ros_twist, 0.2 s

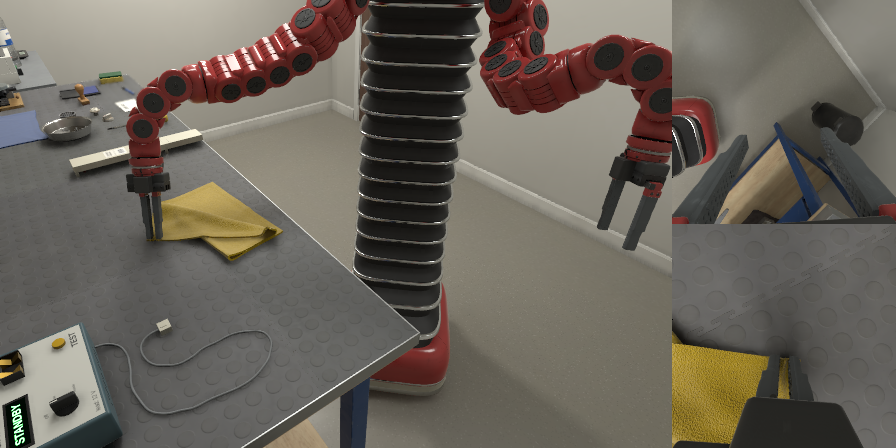R 530 -567 917, 37 6 -93, 18 -98 0, 9. L 542 370 1033, 24 -7 -97, 97 7 23, 80. Camera 1235 -33 1496, -80 -13 -58, -16 99 0

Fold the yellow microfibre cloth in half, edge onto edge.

right_twist: {linear: {x: 0.000, y: 0.009, z: 0.003}, angular: {x: 0.00, y: 0.00, z: 0.00}}
right_gripper: {position: 0.006}
left_twist: {linear: {x: 0.000, y: 0.000, z: 0.000}, angular: {x: 0.00, y: 0.00, z: 0.00}}
left_gripper: {position: 0.080}
